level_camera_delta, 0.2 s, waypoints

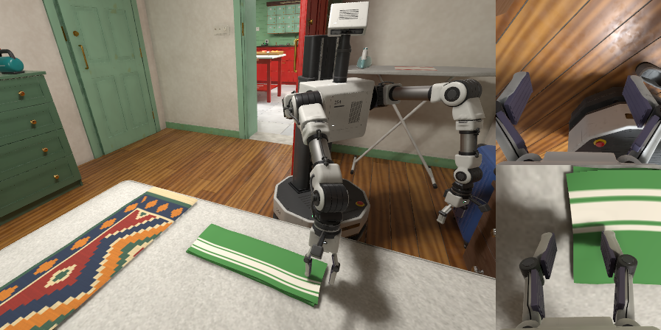R 177 570 479, -7 98 -20, -90 2 43, 50. L 836 716 865, 0 100 0, -94 0 -33, 96. Camera 1122, -1 45 89, 100 3 0

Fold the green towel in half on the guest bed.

R491495502504502508518 L500500500
